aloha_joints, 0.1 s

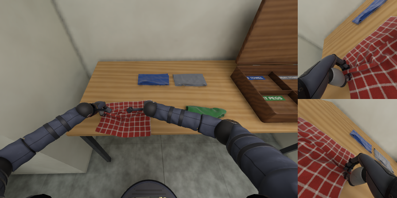R joints 49 15 -80 84 15 -71 73, 553 11 32, 1 0 -100, 100 5 1, 1, tips 16 42 122, 23 57 124, 6 59 124, -11 43 56, -22 42 51. L joints 27 49 -49 97 25 -55 47, 549 280 32, 1 0 -100, -100 -1 -1, 0, tips 15 -41 122, 23 -56 125, 6 -56 124, -11 -43 56, -22 -41 51. Torso joints 774. Base. Head 0 50. Camera 127 0 681, 64 0 -77, 0 -100 0
[0.474, 0.848, -0.852, 1.699, 0.440, -0.952, 0.827, 0.00, 0.015, -0.041, 0.122, 0.023, -0.056, 0.125, 0.006, -0.056, 0.124, -0.011, -0.043, 0.056, -0.022, -0.041, 0.051, 0.859, 0.255, -1.390, 1.474, 0.270, -1.239, 1.272, 0.01, 0.016, 0.042, 0.122, 0.023, 0.057, 0.124, 0.006, 0.059, 0.124, -0.011, 0.043, 0.056, -0.022, 0.042, 0.051, 0.774, 0.000, 0.000, 0.000, 0.000, 0.872]

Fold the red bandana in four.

[0.486, 0.855, -0.846, 1.720, 0.455, -0.976, 0.822, 0.00, 0.016, -0.046, 0.120, 0.022, -0.052, 0.123, 0.006, -0.053, 0.123, -0.010, -0.043, 0.056, -0.021, -0.041, 0.051, 0.870, 0.258, -1.380, 1.493, 0.282, -1.261, 1.263, 0.00, 0.016, 0.045, 0.121, 0.023, 0.055, 0.123, 0.006, 0.057, 0.122, -0.011, 0.043, 0.056, -0.022, 0.042, 0.051, 0.774, 0.000, 0.000, 0.000, 0.000, 0.875]
